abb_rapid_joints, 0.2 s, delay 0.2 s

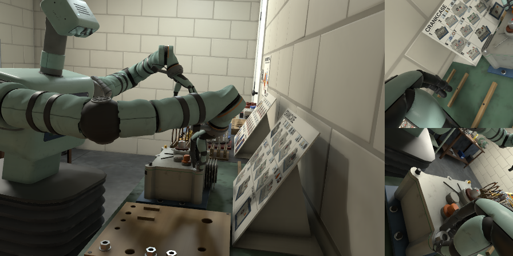R joints 94 31 -61 60 156 -113 -43, 528 -13 979, 0 0 -100, -66 75 0, 14, tips 13 25 105, 18 51 106, 3 51 106. L joints -32 93 71 129 125 -90 54, 365 361 1093, 1 0 -100, -98 19 -1, 66, tips 13 0 105, 20 -79 106, 5 -78 105. Torso joints 203. Camera 741 -872 1241, -26 95 -18, 96 28 6
T_ROB_R: MoveAbsJ [93.6,30.7,-61.4,60.2,156.3,-113.2,-43.3], vmax, fine, tool0;
T_ROB_R: g_MoveTo 13.6;
T_ROB_R: Set_thumb [12.9,25.2,105.1];
T_ROB_R: Set_index [18.1,51.4,105.9];
T_ROB_R: Set_middle [2.9,51.3,105.6];
T_ROB_L: MoveAbsJ [-31.8,93.1,71.1,129.2,125.0,-89.8,53.5], vmax, fine, tool0;
T_ROB_L: g_MoveTo 66.1;
T_ROB_L: Set_thumb [12.8,0.0,104.7];
T_ROB_L: Set_index [19.9,-78.8,105.7];
T_ROB_L: Set_middle [5.1,-78.5,105.1];
Set_torso [202.7];

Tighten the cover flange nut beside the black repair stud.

T_ROB_R: MoveAbsJ [92.4,33.2,-61.0,64.8,152.0,-106.4,-39.3], vmax, fine, tool0;
T_ROB_R: g_MoveTo 0.0;
T_ROB_R: Set_thumb [13.8,38.7,100.6];
T_ROB_R: Set_index [17.1,43.9,103.0];
T_ROB_R: Set_middle [3.8,48.0,103.6];
T_ROB_L: MoveAbsJ [-31.8,93.2,71.1,129.2,124.9,-89.8,53.5], vmax, fine, tool0;
T_ROB_L: g_MoveTo 66.2;
T_ROB_L: Set_thumb [13.0,0.5,104.8];
T_ROB_L: Set_index [19.9,-78.9,105.7];
T_ROB_L: Set_middle [5.9,-78.6,105.2];
